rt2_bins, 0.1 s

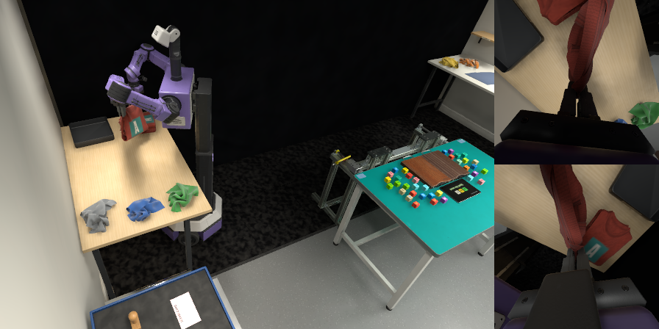R 323 -78 1085, 1 1 -100, 91 -40 0, 7. L 379 63 1086, 0 -1 -100, -95 32 0, 10. Base. Camera -214 1806 2219, -9 -75 -65, -100 4 8

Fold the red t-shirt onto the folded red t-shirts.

0 128 128 128 128 128 128 242 128 128 128 128 128 128 240 128 128 125
